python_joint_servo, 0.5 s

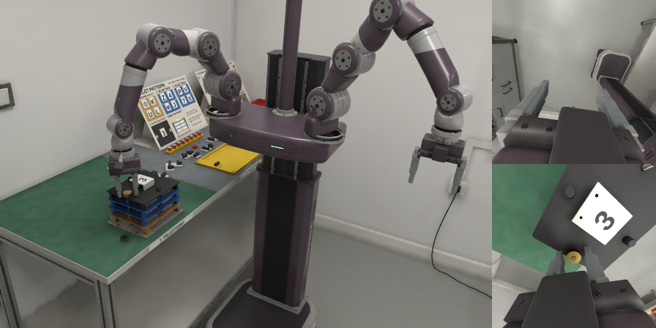R joints 23 32 37 89 1 22 111, 404 -331 145, -2 1 -100, -72 69 2, 40. L joints 72 24 -2 118 0 41 -72, 174 529 324, 0 0 -100, 0 -100 0, 94. Torso joints 847. Base. Camera 1266 546 817, -80 -42 -43, -48 88 4
right.servo_j([0.396, 0.560, 0.651, 1.562, 0.010, 0.388, 1.933])
right.gripper.move(0.040)
left.servo_j([1.249, 0.418, -0.042, 2.056, 0.000, 0.711, -1.249])
left.gripper.move(0.094)
torso.move(0.847)
base.move(0.000, 0.000, 0.000)

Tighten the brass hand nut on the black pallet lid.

right.servo_j([0.397, 0.558, 0.652, 1.564, 0.000, 0.382, 1.321])
